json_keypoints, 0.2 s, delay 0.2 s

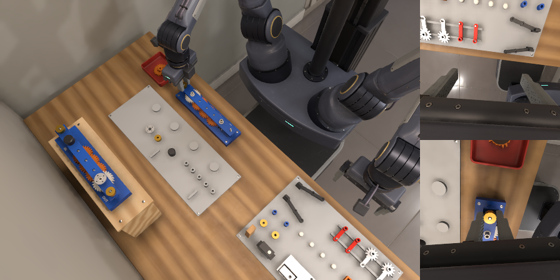R 384 -242 67, 0 0 -100, -98 -18 0, 21. L 342 355 170, 0 0 -100, 0 -100 0, 110. Base. Camera 723 279 990, -26 -32 -91, -71 70 -4
{"right": {"points": [383.8, -242.4, 187.4, 404.1, -238.4, 67.4, 363.9, -245.7, 67.3]}, "left": {"points": [342.4, 354.7, 289.7, 342.2, 289.5, 169.8, 342.2, 419.5, 169.6]}, "base": [0.0, 0.0, 0.000]}

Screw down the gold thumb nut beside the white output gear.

{"right": {"points": [384.3, -242.5, 187.8, 402.7, -240.6, 67.9, 366.2, -244.7, 67.8]}, "left": {"points": [342.2, 354.7, 289.7, 342.1, 289.5, 169.8, 342.1, 419.5, 169.6]}}
